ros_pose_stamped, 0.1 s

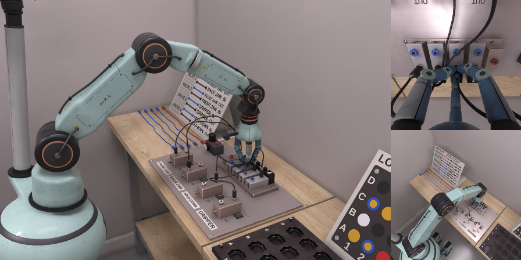R 545 -179 70, 1 0 -100, 64 77 1, 5, tips 0 -8 146, 10 5 146, -11 6 147. Camera -279 -1015 755, 53 73 -44, 81 -59 -2
pose: {position: {x: 0.5453, y: -0.1787, z: 0.0703}, orientation: {x: 0.340, y: 0.940, z: 0.004, w: 0.005}}
gripper: {position: 0.0052}
thumb: {thumb_x: 0.0000, thumb_y: -0.0082, thumb_z: 0.1458}
index: {index_x: 0.0101, index_y: 0.0048, index_z: 0.1465}
middle: {middle_x: -0.0110, middle_y: 0.0056, middle_z: 0.1466}

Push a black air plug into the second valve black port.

pose: {position: {x: 0.5444, y: -0.1793, z: 0.0612}, orientation: {x: 0.340, y: 0.940, z: 0.002, w: 0.001}}
gripper: {position: 0.0275}
thumb: {thumb_x: 0.0000, thumb_y: 0.0156, thumb_z: 0.1296}
index: {index_x: -0.0218, index_y: -0.0129, index_z: 0.1202}
middle: {middle_x: 0.0217, middle_y: -0.0119, middle_z: 0.1210}
